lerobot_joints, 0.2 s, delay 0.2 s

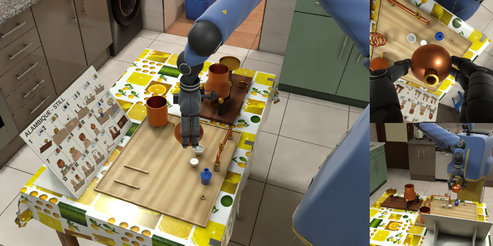R joints 124 4 -107 113 -63 25 62, 568 172 229, 0 1 -100, -75 67 0, 88, tips 0 -57 177, 15 53 178, -15 53 178. Torso joints 580. Base. Camera -27 792 1046, 52 -53 -67, -71 -71 0
{"j1.pos": 123.8, "j2.pos": 4.1, "j3.pos": -107.2, "j4.pos": 113.1, "j5.pos": -62.9, "j6.pos": 25.0, "j7.pos": 61.8, "grip.pos": 58, "thumb_x.pos": 0.0, "thumb_y.pos": -57.5, "thumb_z.pos": 176.6, "index_x.pos": 15.2, "index_y.pos": 52.7, "index_z.pos": 178.1, "middle_x.pos": -15.2, "middle_y.pos": 53.0, "middle_z.pos": 178.1, "t1.pos": 580.4, "forward.pos": 0.0, "left.pos": 0.0, "turn_left.pos": 0.0}

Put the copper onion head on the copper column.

{"j1.pos": 125.4, "j2.pos": 11.6, "j3.pos": -110.7, "j4.pos": 114.4, "j5.pos": -63.7, "j6.pos": 26.0, "j7.pos": 54.4, "grip.pos": 48, "thumb_x.pos": 0.0, "thumb_y.pos": -38.0, "thumb_z.pos": 175.6, "index_x.pos": 15.2, "index_y.pos": 37.2, "index_z.pos": 177.2, "middle_x.pos": -15.2, "middle_y.pos": 38.0, "middle_z.pos": 177.2, "t1.pos": 579.0, "forward.pos": -0.1, "left.pos": 0.0, "turn_left.pos": 0.0}
